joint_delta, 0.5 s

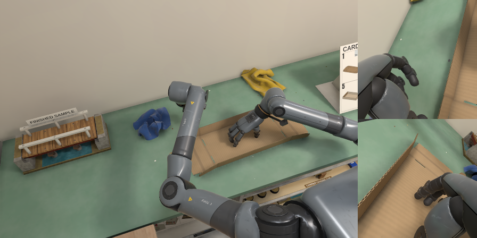R joints 36 33 -40 105 69 -72 -31, 517 -2 16, 2 2 -100, 8 100 2, 89, tips 17 -6 124, 28 99 125, 6 99 125, -17 99 121. L joints 51 45 -36 87 66 -81 -4, 650 185 105, -15 15 -98, -72 66 22, 29, tips 17 -15 108, 27 -77 109, 6 -44 75, -13 -40 66. Torso joints 656. Camera -50 464 1027, 60 -19 -77, -38 -92 -7

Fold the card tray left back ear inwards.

R496493493472504510478485t498512502i500500500m500496502r500500500 L525513514416601463240499t500501501i500500500m500501501r500500499 T499
